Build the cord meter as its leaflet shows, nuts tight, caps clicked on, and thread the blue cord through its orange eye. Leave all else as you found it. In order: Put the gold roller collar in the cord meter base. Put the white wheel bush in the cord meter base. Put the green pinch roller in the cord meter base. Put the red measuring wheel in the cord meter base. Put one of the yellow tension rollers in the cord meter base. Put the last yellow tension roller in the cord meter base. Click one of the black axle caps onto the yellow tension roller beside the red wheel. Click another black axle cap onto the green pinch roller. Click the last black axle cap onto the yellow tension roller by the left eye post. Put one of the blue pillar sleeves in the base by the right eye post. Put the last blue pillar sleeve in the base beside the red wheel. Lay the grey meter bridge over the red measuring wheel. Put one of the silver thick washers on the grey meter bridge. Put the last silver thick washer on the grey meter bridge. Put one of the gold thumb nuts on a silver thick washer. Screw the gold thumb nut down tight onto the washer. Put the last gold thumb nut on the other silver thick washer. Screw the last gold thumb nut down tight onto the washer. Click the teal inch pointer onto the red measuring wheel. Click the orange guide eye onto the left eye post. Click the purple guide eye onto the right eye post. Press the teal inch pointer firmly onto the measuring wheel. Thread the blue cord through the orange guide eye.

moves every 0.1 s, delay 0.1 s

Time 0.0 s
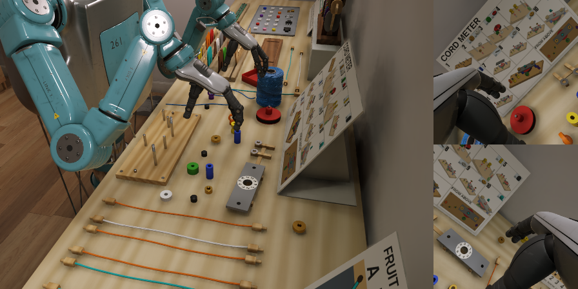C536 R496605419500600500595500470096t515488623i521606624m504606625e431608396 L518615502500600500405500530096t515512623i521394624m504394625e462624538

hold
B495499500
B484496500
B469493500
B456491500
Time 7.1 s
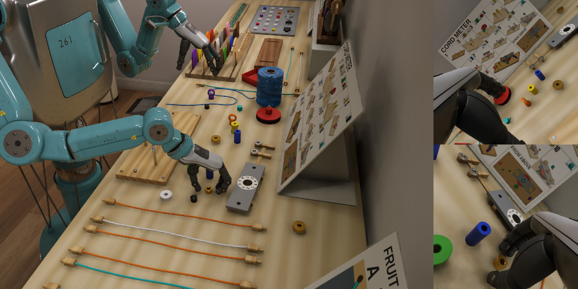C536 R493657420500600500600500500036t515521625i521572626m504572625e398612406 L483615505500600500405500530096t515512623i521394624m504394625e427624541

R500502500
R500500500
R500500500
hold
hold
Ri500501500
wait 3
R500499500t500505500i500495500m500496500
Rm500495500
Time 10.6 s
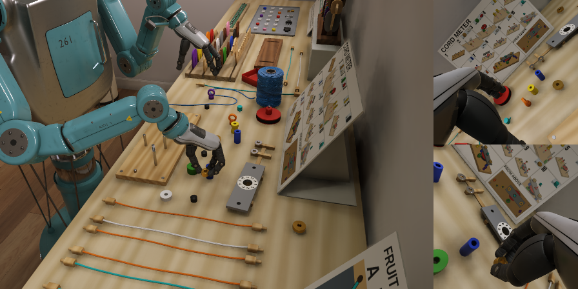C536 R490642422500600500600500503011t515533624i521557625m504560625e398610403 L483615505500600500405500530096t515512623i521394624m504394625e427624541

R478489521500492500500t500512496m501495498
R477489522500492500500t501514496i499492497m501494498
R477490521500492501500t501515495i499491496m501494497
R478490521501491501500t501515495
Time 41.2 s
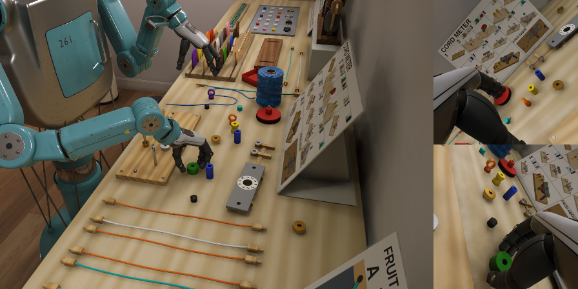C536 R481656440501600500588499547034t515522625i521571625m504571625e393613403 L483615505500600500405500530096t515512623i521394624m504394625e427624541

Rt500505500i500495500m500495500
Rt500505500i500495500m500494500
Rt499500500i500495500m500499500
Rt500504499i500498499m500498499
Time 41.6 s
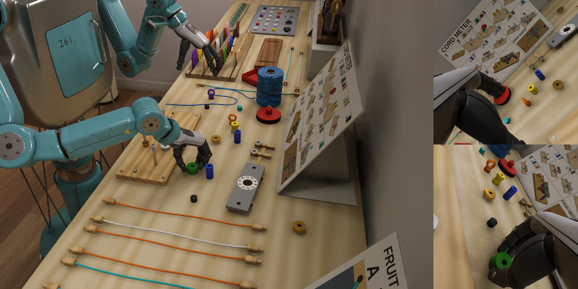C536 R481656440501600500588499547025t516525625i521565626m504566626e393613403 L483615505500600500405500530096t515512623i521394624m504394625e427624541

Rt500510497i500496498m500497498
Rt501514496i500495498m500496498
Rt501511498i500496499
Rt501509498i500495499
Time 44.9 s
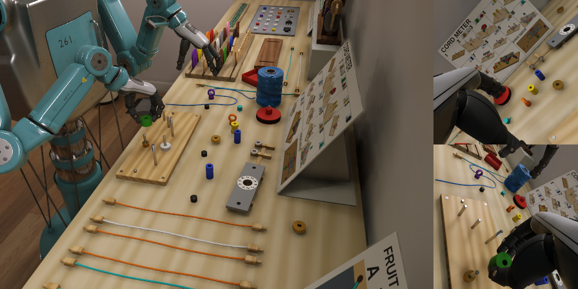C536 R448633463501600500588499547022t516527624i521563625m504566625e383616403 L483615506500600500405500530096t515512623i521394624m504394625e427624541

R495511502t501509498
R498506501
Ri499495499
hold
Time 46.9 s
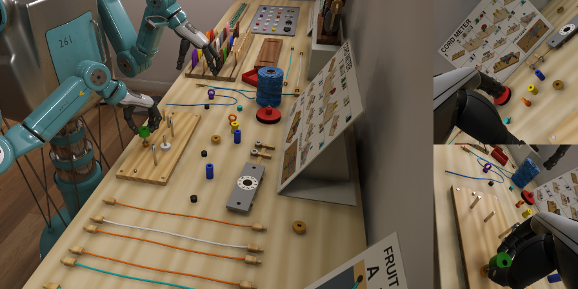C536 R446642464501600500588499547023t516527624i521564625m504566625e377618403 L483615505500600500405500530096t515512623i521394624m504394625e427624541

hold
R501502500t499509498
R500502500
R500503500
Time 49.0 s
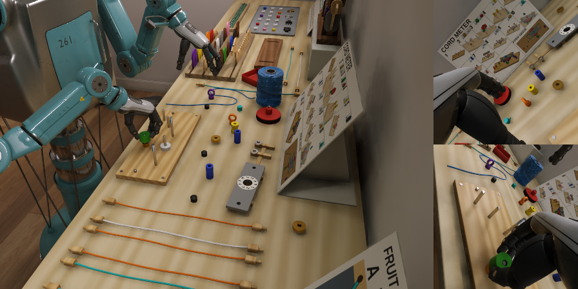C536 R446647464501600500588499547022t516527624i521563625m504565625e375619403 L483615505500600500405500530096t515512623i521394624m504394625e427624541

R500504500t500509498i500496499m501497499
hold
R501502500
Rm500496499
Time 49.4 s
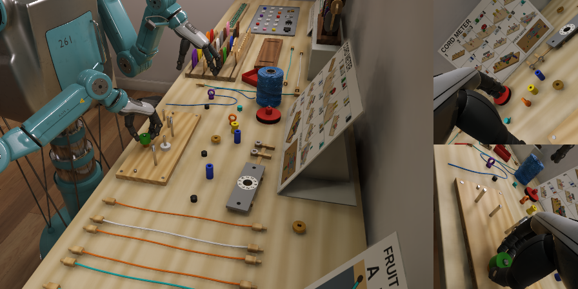C536 R445648464501600500588499547023t516527624i521563625m504566625e374619403 L483615505500600500405500530096t515512623i521394624m504394625e427624541

R500501500
R500501500t500511497i500494498
Rt500510498i500495499
R500502500t500509498i500496499
hold
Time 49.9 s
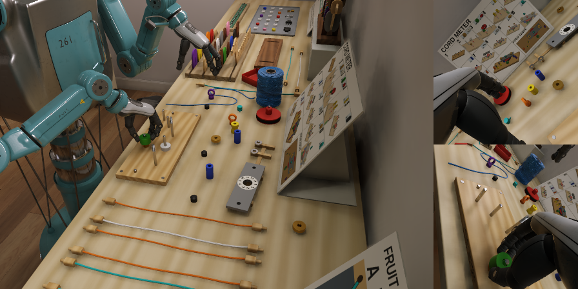C536 R445648464501600500588499547023t516527624i521563625m504566625e374619403 L483615505500600500405500530096t515512623i521394624m504394625e427624541

R500502500
hold
R500502500
R500503500t500512497i499495498
R500500500t500513497i499494498m500495498
hold
Rt501513497
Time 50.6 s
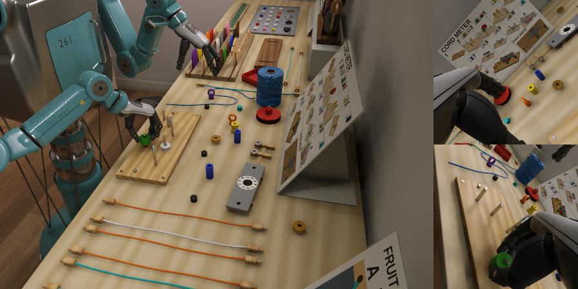C536 R445649464501600500588499547022t515527624i521563625m504566625e374619403 L483615506500600500405500530096t515512623i521394624m504394625e427624541

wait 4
Rt500506498i500497499m500498499
Rt500499500i500501500m500501500
hold
Rt500499500i500502500m500502500
Rt500498500i500502500m500502500
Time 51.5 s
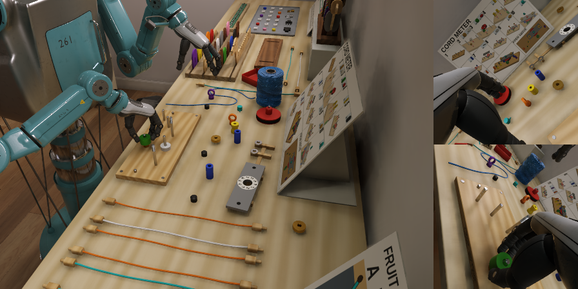C536 R445649464501600500588499547025t515525624i521564625m504567625e374619403 L483615505500600500405500530096t515512623i521394624m504394625e427624541

Rt500497500i500503500m500503500
Rt500496500i500505500m500504500
Rt500498500
Ri500504501
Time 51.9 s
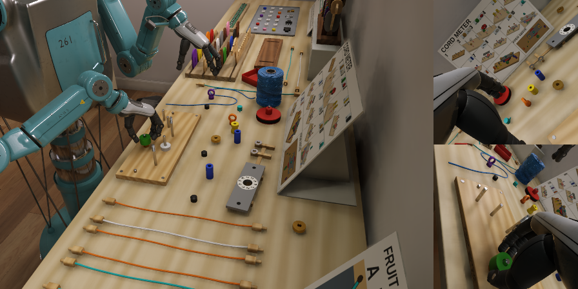C536 R446649464501600500588499547033t515522624i521569625m504571625e374619403 L483615505500600500405500530096t515512623i521394624m504394625e427624541

hold
Rt500497500i500504500m501503500
R500499500
hold
Rm500501500
hold
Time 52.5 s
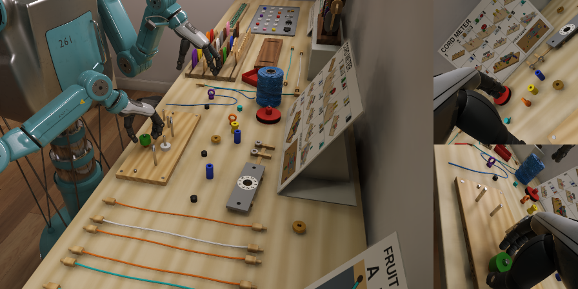C536 R446649464501600500588499547041t515519624i521574625m504575625e374619403 L483615505500600500405500530096t515512623i521394624m504394625e427624541

hold
R500499500
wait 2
L501500500m500501500
R500495500 L506501500500501500500t500498501i500501501
R500489500 L512503500500502500500t500491503i500506502m500503501e509498508
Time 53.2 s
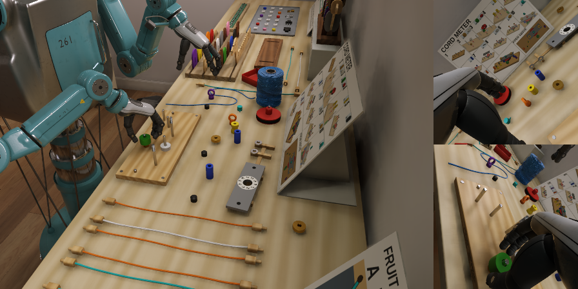C536 R445648464501600500588499547041t515519624i521574625m504575625e374619403 L483615505500600500405500530096t515512623i521394624m504394625e427624541

R501481500 L518505500500503500500t500496501i500504501m500505500e516497515
R501476499 L524506501500504500500t500494501i500508501m500507500e520495519
R500472499 L529507500500505500500t500491500i500509500m500511500e523492523
R500471496500501500500 L532507500500506500500t500490500m500512500e525489526
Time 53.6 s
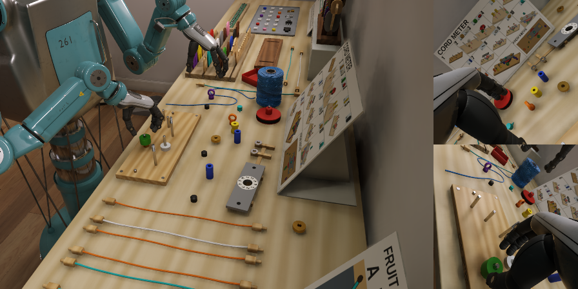C536 R446641464501600500588499547041t515519624i521574625m504575625e378618403 L490617506500600500406500534090t515506625i521403627m504399625e433622546

R503476488500503501500 L533508501499506500500t500491499i500503498m500512500e525487526
R506484480500505501500 L533508501499505500500t500491500i500506499m500512500e524486524
R508490473500507500500 L533508500499505499500t500490500i500510500m500512500e520487516
R508494470500508500500 L533507500499506499500t500489500i500511500m500511500
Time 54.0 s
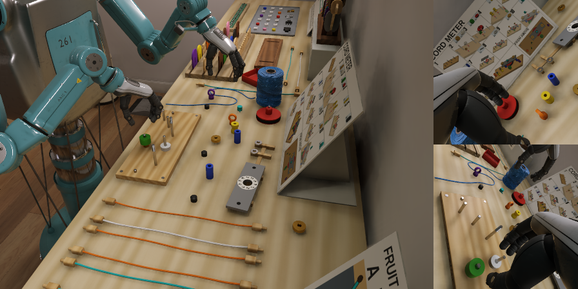C536 R447631460500600500590500543041t515519624i521575625m504575625e382615400 L504620506499600500409499542066t515493625i521410626m504415626e444617557

R508495469499508500500 L533507500500506499500t500491500i500511500m500505500
R508495469499508500500 L534508500500506500500t500496500i500506500m500502500
R509495468500508500500 L534508500500506500500t500492499i500506499m500506499
R509495468500508500500 L533508500499505499500t500500499i500503500m500503500
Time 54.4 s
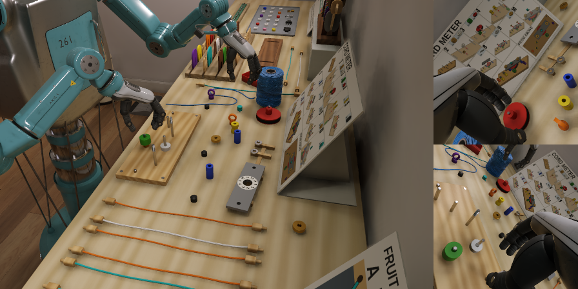C536 R450629448500600500594500534041t515519624i521575625m504575625e379612395 L517623506500600501412499548045t515483625i521423626m504424626e451611558

R508495468500509500500 L531510500500505499500t500497499i500504499m500502499
R508495467500509500500 L528513500500505499500t501487498i500511499m500504499
R509495468500508500500 L523519500t500498500i500502500m500501500
R509495468500508500500 L518524500500502499500t499503501i500497501m500499501
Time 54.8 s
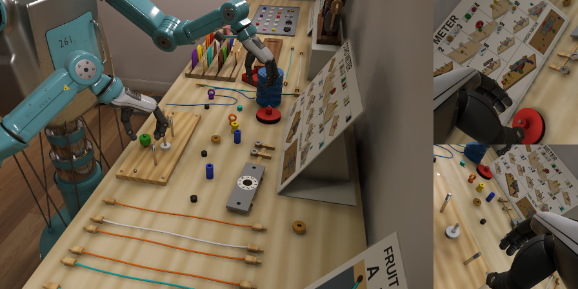C536 R454626433500600500598500520041t515519624i521575625m504575625e376608390 L532628507499600500417499556032t516476624i521430625m504428625e457606556

R509495469500508500500 L513524499
R509495468499508500500 L509522499
R508495468499508500500 L506518499t500501500m500499500
R508495467500509500500 L504512499
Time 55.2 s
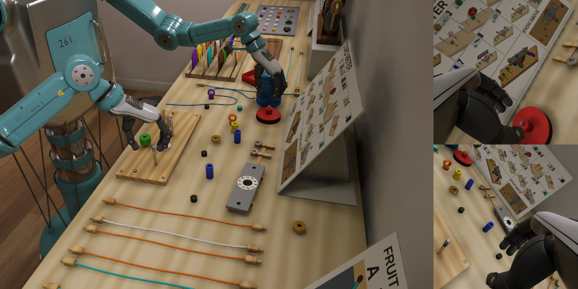C536 R458624419500600500600500509041t515519624i521575625m504575625e375604386 L538637507500600500418500557036t515479624i521427626m504428626e458604555

R508495468500509500500 L502506499
R508494469500508500500
R508494473500507500500
R507495477500506500500
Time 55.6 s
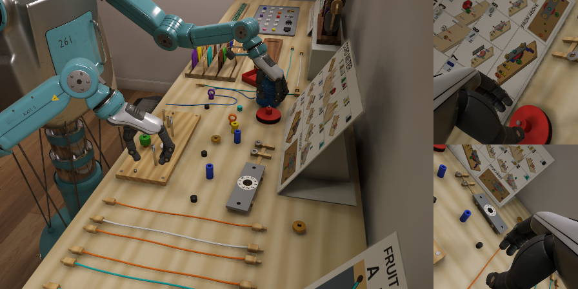C536 R462622406500600500600500496041t515519624i521575625m504575625e375601383 L539641506500600500418500557037t515479624i521427626m504427625e458604554

R504497483499504500500
R502498489499503500500
R501499494
hold
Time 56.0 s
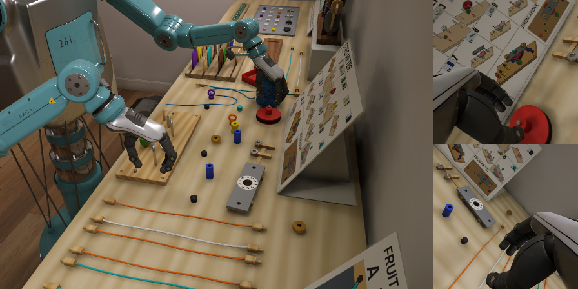C536 R464620398499600500599501490041t515519624i521575625m504575625e376599382 L539641506500600500418500557037t515479624i521427626m504427625e458604554

hold
hold
L500502501
L500504501
L500506501
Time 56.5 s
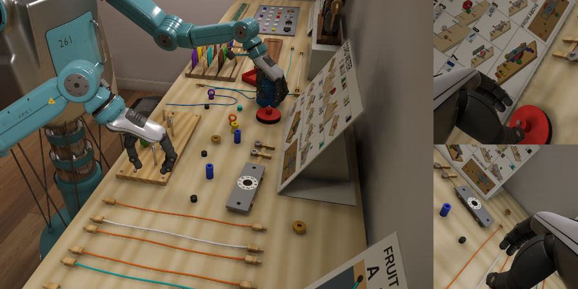C536 R464620397499600500599500489041t515519624i521575625m504575625e376599382 L539641506500600500418500557037t515479624i521427626m504427625e458604554

L500508500
L499510500499500501500
L500511500
L500511500500500500500
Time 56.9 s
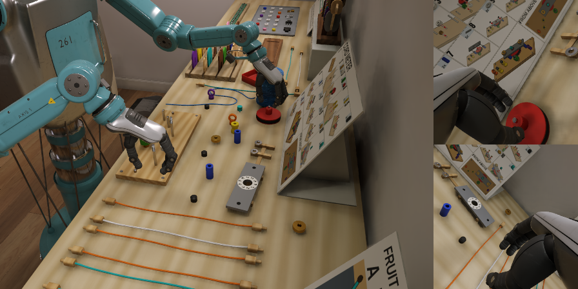C536 R464620397499600500599501489041t515519624i521575625m504575625e376599382 L539644507500600500418500557037t515479624i521427626m504427625e457605554

L500511500
L500510500e501500504
L500508500e502498506
L501505501
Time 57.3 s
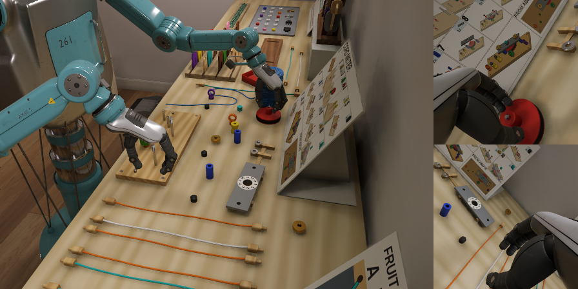C536 R464620397499600500599501489041t515519624i521575625m504575625e376599382 L539649506499600500418500557037t515479624i521427626m504427625e457605554

L500504500
hold
hold
L500500500
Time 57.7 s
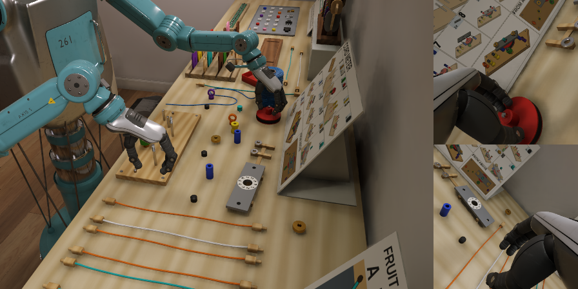C536 R464620397499600500599500489041t515519624i521575625m504575625e376599382 L539651507500600500418500557037t515479624i521427626m504427625e457605555

hold
Lt500497500i500504500m500503500
Lt500495500i500507500m500505500
Lt500495500i500507500m500505500
Lt500496500i500507500m500505500
Lt500496500i500507500m500505500
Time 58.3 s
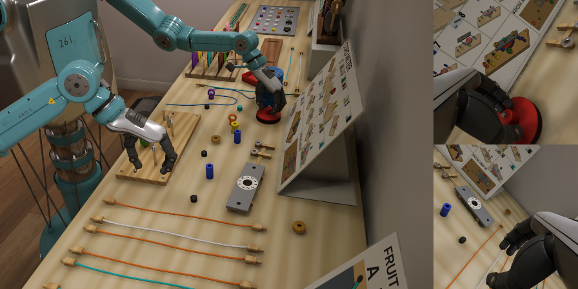C536 R464620397499600500599501489041t515519624i521575625m504575625e376599382 L539651507500600500418500557029t515476624i521432626m504431626e457605555

Lt500496500i500507500m500505500
Lt500496500i500507500m500506500
Lt500496500i500507499m500506500
Lt500499500i500505499m500501500
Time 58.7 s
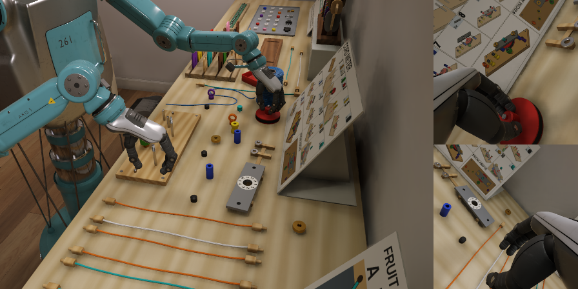C536 R464620397499600500599501489041t515519624i521575625m504575625e376599382 L539651507500600500418500557017t515471624i521441626m504437626e457605555

Lt500493498i500505498m500501499
Lt501487496i499507497m500503498
Lt502483495i499510496m500505498
Lm500505497
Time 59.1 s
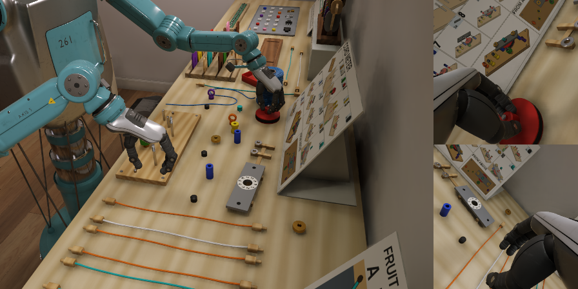C536 R464620397499600500599501489041t515519624i521575625m504575625e376599382 L539651507500600500418500557013t515469624i521444626m504439626e457605555

Lt501489497i500508497m500505498
hold
hold
Li499507498
hold
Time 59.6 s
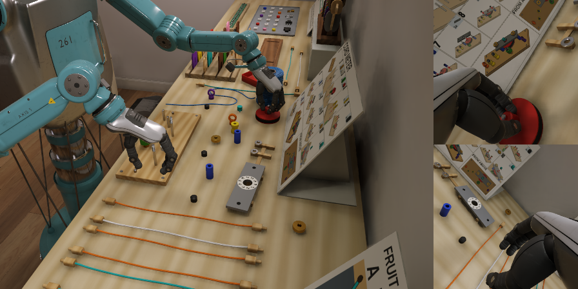C536 R464620397499600500599501489041t515519624i521575625m504575625e376599382 L539651507500600500418500557012t515469624i522445625m504439625e457605555

hold
hold
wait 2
L500495500
L500489500
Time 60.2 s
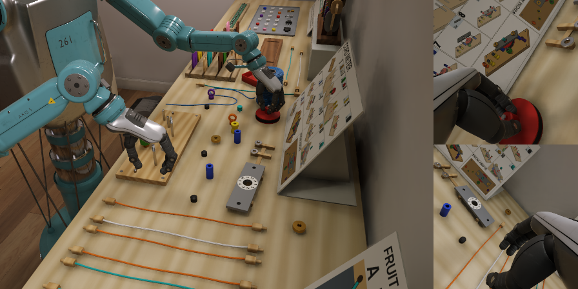C536 R464620397499600500599501489041t515519624i521575625m504575625e376599382 L539651507500600500418500557013t515469624i521444626m504439625e457605555

L499482499
L498479498
L494478496500501500500t500487496i499508497
L488479492500502500500t501486496i499509497m501506498
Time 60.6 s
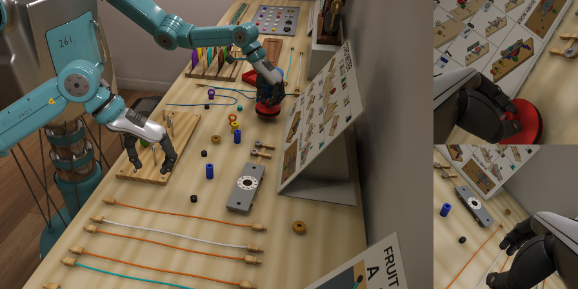C536 R464620397499600500599501489041t515519624i521575625m504575625e376599382 L539644506500600500418500557013t515469624i521444626m504439625e458604556

L482482488500504500500t501484495i499510496
L479485485500505500500m501507497
L477486484500504501500
L477486484500504501500
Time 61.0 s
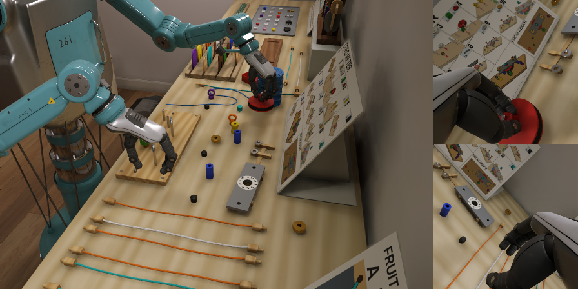C536 R464620397499600500599501489041t515519624i521575625m504575625e376599382 L531636501500600500421500562012t515469624i521445625m504439625e456606556

L477485484500505500500
L477485484500505500500
L476487484500504500500
L476489483500504501500
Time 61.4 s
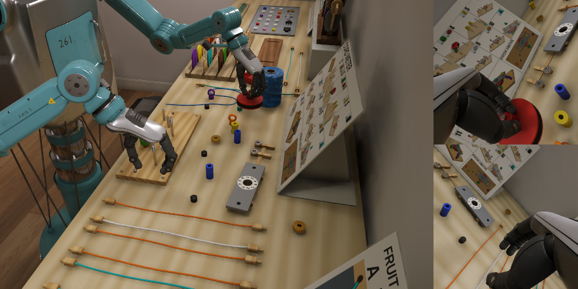C536 R464620397499600500599501489041t515519624i521575625m504575625e376599382 L521629494501600500425501567012t515469624i521446625m505439625e454608555

L476493483500505501500e501499501
L476495482500505500500e502499503
L476498482500504500500e498502499
L475499482500504501500e496503494
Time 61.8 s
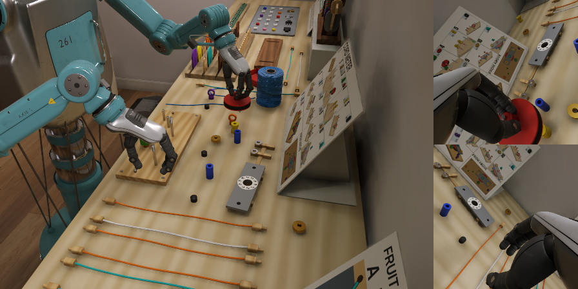C536 R464620397499600500599501489041t515519624i521575625m504575625e376599382 L512627487500600500430500571012t515469624i521446625m505439625e454608555

L475499482500504500500e500500498
L475498482500505500500e501499499
L475498482500505500500e499500495
L475498481500504501500e501499495
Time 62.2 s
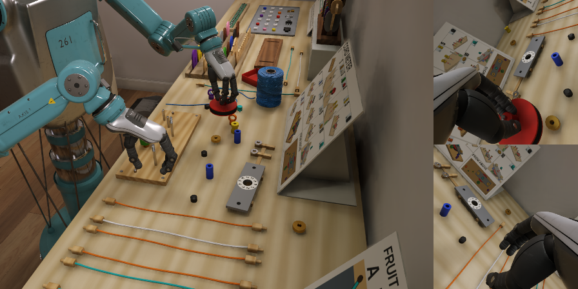C536 R464620397499600500599501489041t515519624i521575625m504575625e376599382 L500626478500600500435500576012t515469624i521446625m505439625e453609554

R500500500 L475498481500504501500e504496497
L476498481500504500500e506494497
L476499481500505500500e505494496
L475499482500505500500e502497493
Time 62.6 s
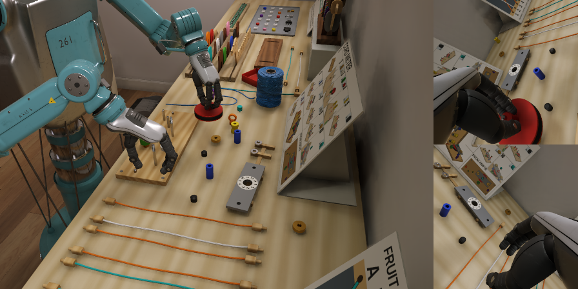C536 R464620398499600500599501489041t515519624i521575625m504575625e376599382 L490626470501600500440500580012t515469624i521446625m505439625e454608552

L475498482499504500500
L475498482499504501500
L473500484500504501500
L473501488500503500500
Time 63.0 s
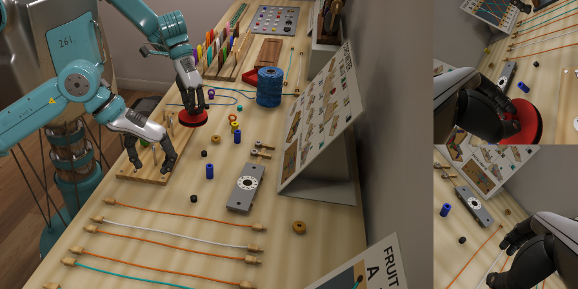C536 R464620398499600500599501489041t515519624i521575625m504575625e376599382 L480625463500600500444500583011t515469624i521446625m505439625e454608548

L471501493
L470502497i499508497
L470504498
L472505499
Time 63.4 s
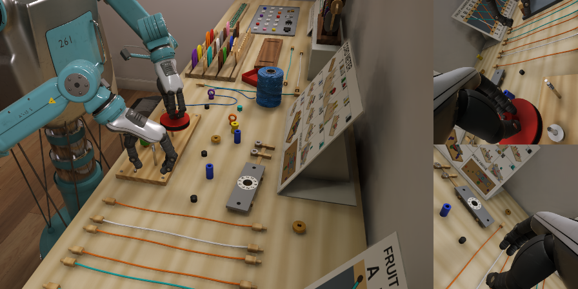C536 R464620398499600500599501489041t515519624i521575625m504575625e376599382 L468626459500600500446500584011t515469624i521446625m505439625e450610545

L480509500
L490514500
L497514500
L499511500
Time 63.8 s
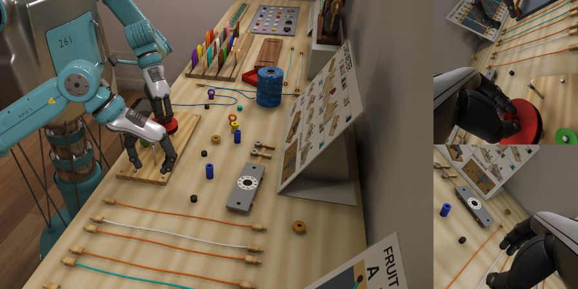C536 R464620398499600500599501489041t515519624i521575625m504575625e376599382 L460631459500600500446500584011t515469624i521446625m505439625e446614545

hold
hold
hold
L501501500
L501504500
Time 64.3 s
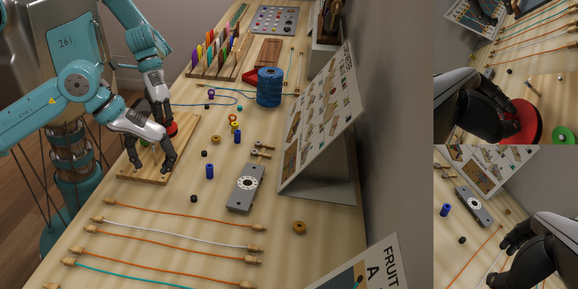C536 R464620397499600500599501489041t515519624i521575625m504575625e376599382 L459633459500600500446500584011t515469624i521446625m505439625e445615546

L500506500
L500506500
L500505500
L500503500
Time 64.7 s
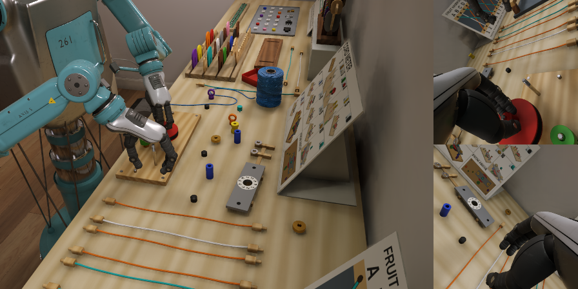C536 R464620397499600500599501489041t515519624i521575625m504575625e376599382 L460635459500600500446500584011t515469624i521446625m505439625e445615546

L500502500
L500502500
hold
L500501500
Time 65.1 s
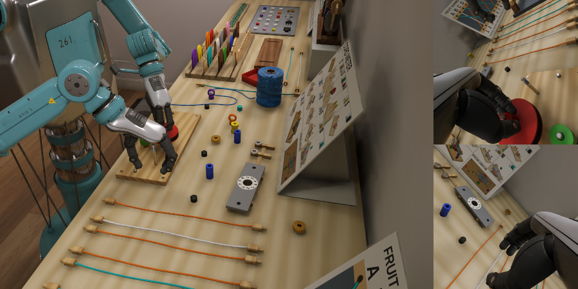C536 R464620397499600500599501489041t515519624i521575625m504575625e376599382 L460636459500600500446500584011t515469624i521446625m505439625e444616547

L500502500
L500502500
L500501500
L500501500
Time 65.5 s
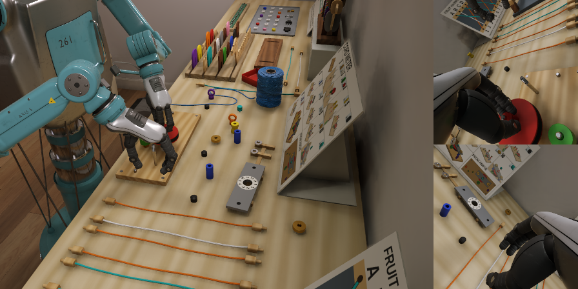C536 R464620397499600500599501489041t515519624i521575625m504575625e376599382 L460637459500600500446500584011t515469624i521446625m505439625e444616547

L500502500
L500502500
L500502500
L500504500
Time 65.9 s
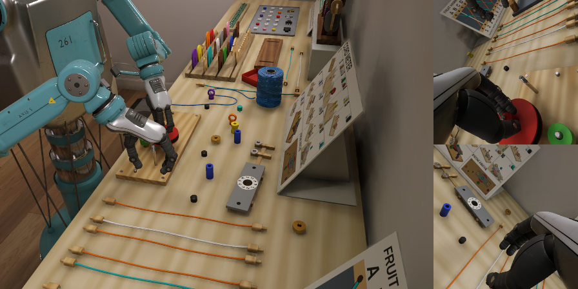C536 R464620397499600500599501489041t515519624i521575625m504575625e376599382 L460638459500600500446500584011t515469624i521446625m505439625e444616547

L500505500
L500505500t502484495i500507497
L500505500
L500505500
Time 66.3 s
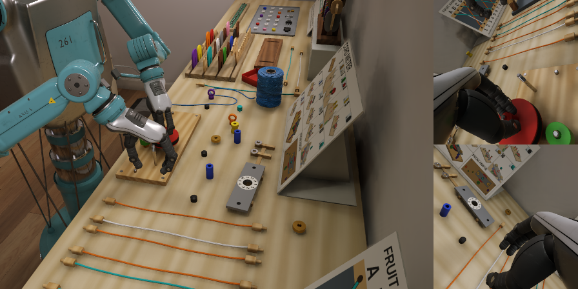C536 R464620397499600500599501489041t515519624i521575625m504575625e376599382 L460640459500600500446500584011t515468624i521446625m505439625e443616548

L500505500
L500505500
L500505500
L500506500
